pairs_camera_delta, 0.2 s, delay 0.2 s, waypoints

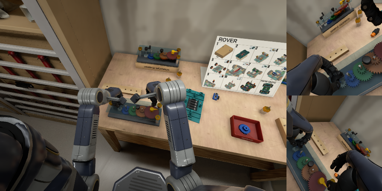R 40 22 620, 0 57 82, -22 -80 56, 29, tips 15 25 124, 24 69 125, 6 69 125, -10 40 66, -21 39 60. L -128 41 704, 9 60 80, -21 79 -57, 8, tips 15 -35 124, 24 -57 124, 5 -60 124, -10 -43 56, -22 -42 50. Base. Head 12 55. Camera 685, 0 -57 -82

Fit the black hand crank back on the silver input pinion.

R: position x=+0 y=+0 z=+0 grip=-1 thumb thumb_x=+0 thumb_y=-1 thumb_z=+0 index index_x=+0 index_y=+0 index_z=+0 middle middle_x=+0 middle_y=+0 middle_z=+0 ring ring_x=+0 ring_y=+0 ring_z=+0 little little_x=+0 little_y=+0 little_z=+0 | L: position x=+0 y=+5 z=+5 rotation rx=-0.5 ry=+0.0 rz=+0.0 grip=-8 thumb thumb_x=+0 thumb_y=-17 thumb_z=-6 index index_x=-2 index_y=+7 index_z=-3 middle middle_x=+1 middle_y=+9 middle_z=-3 ring ring_x=+0 ring_y=+1 ring_z=+0 little little_x=+1 little_y=+0 little_z=+0 | base forward=+0 left=+0 turn_left=+0.0 | head pan=-0.1 tilt=-0.1
